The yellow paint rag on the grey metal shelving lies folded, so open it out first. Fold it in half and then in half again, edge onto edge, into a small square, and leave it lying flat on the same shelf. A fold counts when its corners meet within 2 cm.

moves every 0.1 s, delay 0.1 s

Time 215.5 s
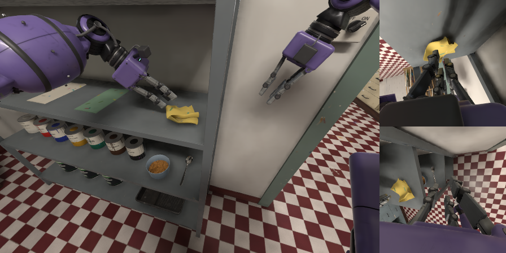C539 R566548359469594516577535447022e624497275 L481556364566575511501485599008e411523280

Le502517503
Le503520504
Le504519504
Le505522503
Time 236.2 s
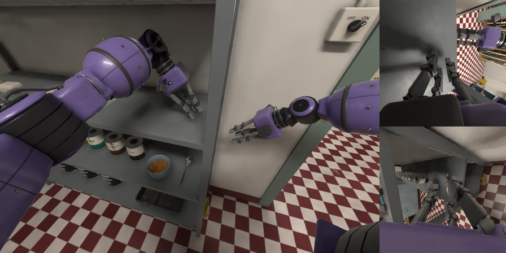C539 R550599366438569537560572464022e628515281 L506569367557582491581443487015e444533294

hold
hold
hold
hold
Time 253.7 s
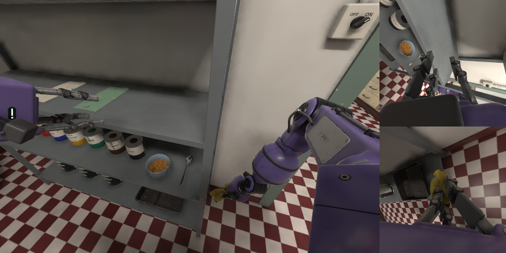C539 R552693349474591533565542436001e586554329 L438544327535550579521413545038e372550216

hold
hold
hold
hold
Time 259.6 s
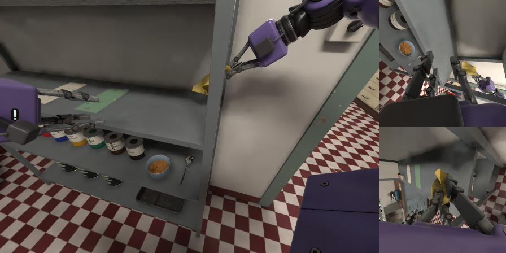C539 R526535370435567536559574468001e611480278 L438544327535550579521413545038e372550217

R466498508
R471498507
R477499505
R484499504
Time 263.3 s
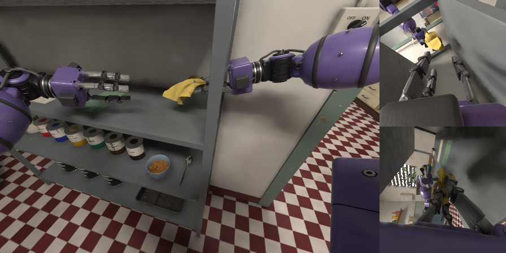C539 R508546366403524509523597497001e617506297 L448548360596516523481597512049e397558264

R499502498501498503500 L505502508485500491500
L503500504492500495500
L501500501
hold
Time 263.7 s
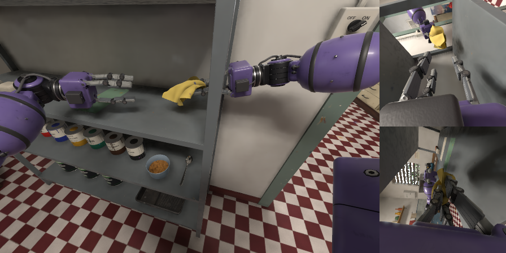C539 R508546366402521507521598498001e617506298 L450548362597510521490599497050e400558267

hold
hold
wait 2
R501496500506499500500 L499497496499497501500
R501493500511498499500 L499494491499493502500
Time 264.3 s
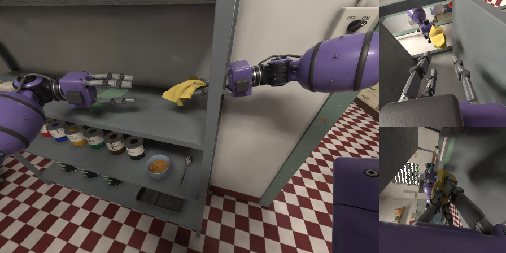C539 R508546366402521507521598500001e617506298 L450548362597511521489599497050e399558266

R501490498514498498500 L499493488499491503500
R501489498516498499500 L500493487499491503500
R501489499517497499500 L500493488499491503500
R501489499517497498500 L499493489498492502500
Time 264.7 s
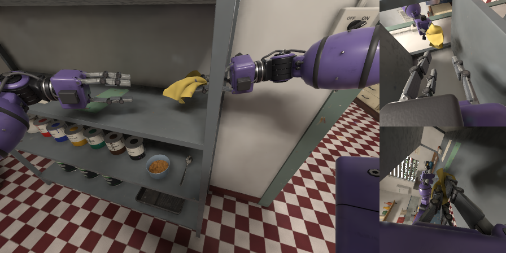C539 R509541366403521509523594526001e618505296 L449545357592517536485599493049e390560254

R501488498517497498500 L499493488498492502500
R501489498517497499500 L499493488499491503497
R501491499517498499500 L499493488499492503500
R501494500516498498500 L500493488499492503500
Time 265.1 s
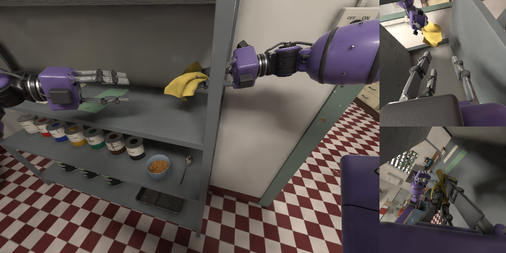C539 R509537365403521510523585547001e619504293 L449542352586521546482598489050e383557244

R500496500516497498500 L500494488499492503500
R500497500517496498500 L499493488499491503500
R500498500517497498500e503506499 L500493489498491503500
R500498500517497498500 L502492489498492503500
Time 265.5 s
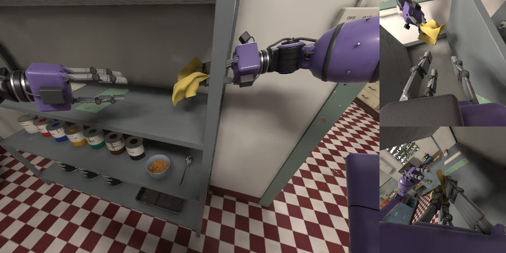C539 R509535365403521511523569568001e620505293 L449539347578526557479597485046e377550235

R500497499517497498500 L505492489498493503500
R500498500516497498500 L507493490497492503500
R500497500516497498500 L510492490497492503500
R501497500517497498500 L511492490497492503500
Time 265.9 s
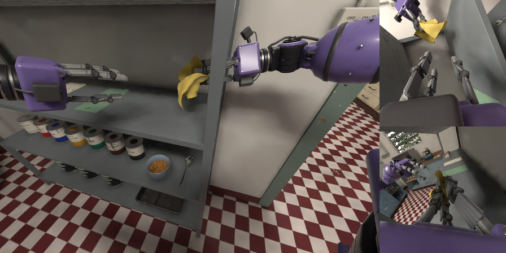C539 R509534365403521512521549585001e621506292 L451536342569531565478595478046e374540229

R501498499517497498500 L511493490496492503500
R500498499516497498500 L512493490496492503497
R500497500516497498500 L512493490496492503500
R500497500517497498500 L512492491496492503500
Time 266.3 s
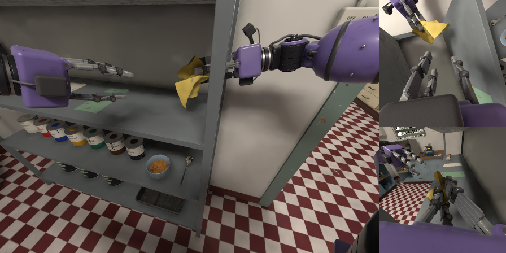C539 R509533365403521513518525595001e621506291 L457532338559538571476593470046e373529227

R500497500517497498500 L512492491496493503500
R500498500516497497500 L511492490496493503500
R500499500516496496500 L511493490496492503500
R500499500516496496500 L510494492497493503500
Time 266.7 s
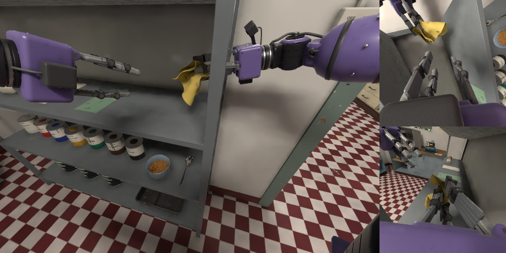C539 R509532365403522514514499599001e621507291 L462529334549545575476590462043e374522230

R500500500516496495500 L506496496
R500501500516496495500 L502498499499499500500
R499500500516496495500
R499500500516496495500 L500500500
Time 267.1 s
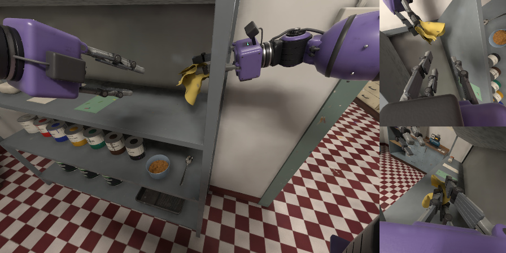C539 R509532365404525513507474596001e621507291 L464527332544547576477588459043e375520231

R499500499516496495500
R500501500516496495500
R500501500516496495500
R500500500515496495500
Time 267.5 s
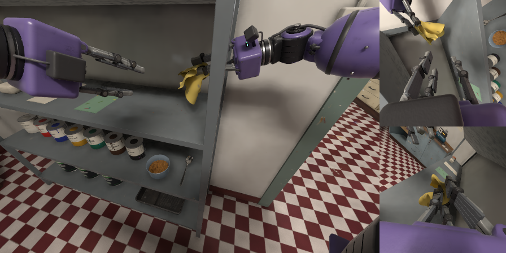C539 R509532365405529514498450587001e621507291 L464528332544547576477588459043e375520231

R499500500515496494500
R499500500515496495500
R500500500513496496500
R500501500510497497500
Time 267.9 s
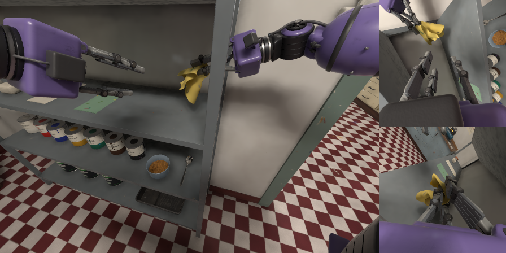C539 R509532364407533516488433573001e621507291 L464528332544547576477588459043e375520231

R500500500506499498500
hold
R500500500
hold
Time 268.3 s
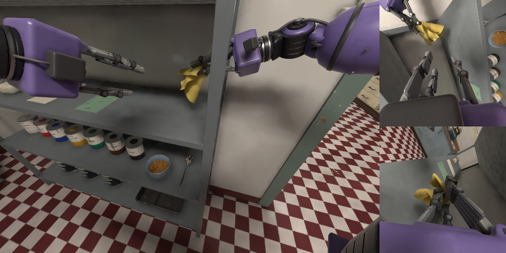C539 R509532364408534517485428567001e621507291 L464528332544547576477588459043e375520231

hold
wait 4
L501501500501501501500
L502501500501502502500
L503502500502504503500
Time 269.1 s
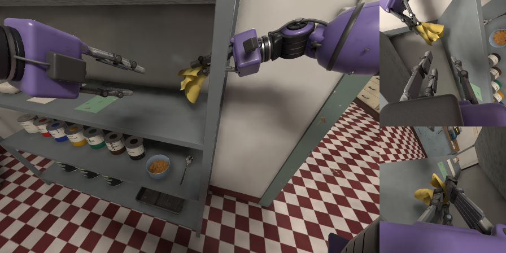C539 R509532364408534517485428567001e621507291 L464528332545547576475588460043e375520232

L505502500503506504500
L507503500504507505500
L508503500505508505500e501500502
L509504500505509506500e500499501
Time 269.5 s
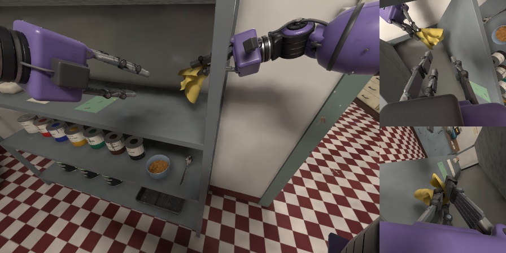C539 R509532364408534517485428568001e621507291 L467529332549546574465588469043e375521232

L510504500506511508500e501498503
L511504500508512508500e501501503
L512505499510513509500e501502503
L513504499511514509500e500501502
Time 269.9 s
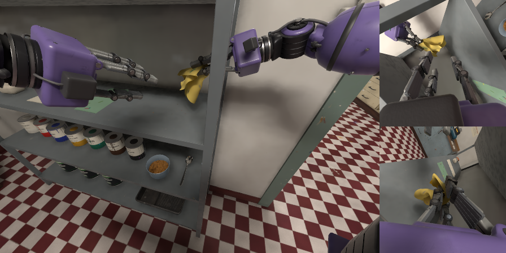C539 R509532365408534517485428567001e621507291 L472531332556544570449585487043e376521234

L513504500512514509500e501500503
L513504500513514510500e501501504
L513504500514514510500e501504505
L513503501516514510500e501504505
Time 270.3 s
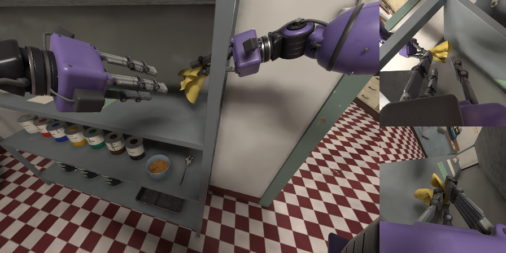C539 R509532364408534517485428568001e621507291 L478533332565540565437576515043e376522236

L513503501518514510500e501502504
L513502501519514510500e501501504
L511502502520513510500e502502505
L510502503521512510500e502501505
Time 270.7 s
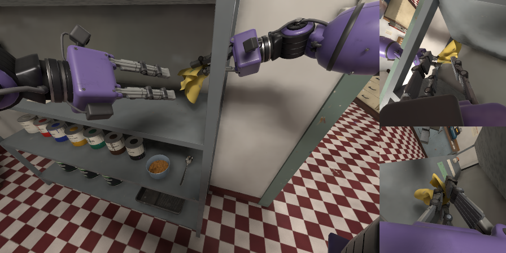C539 R509532365408534517485428567001e621507291 L483534333572532561434557549043e377523238

L510502503521511510500e502503506
L509502504522510510500e502503506
L507502505523509510500e502502505
L506501506524508509500e502502505
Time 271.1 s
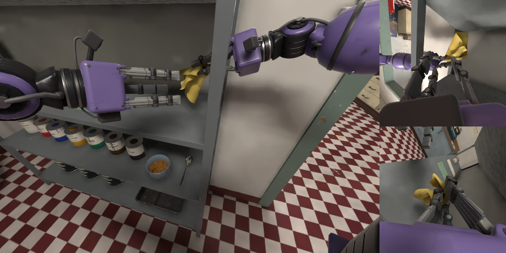C539 R509532364408534517485428567001e621507291 L487534334577523559437526573043e378523240

L505502506524506509500e502503505
L503502507524504510500e502503505
L502502508523503511500e502502505
L501502509523502510500e502502505
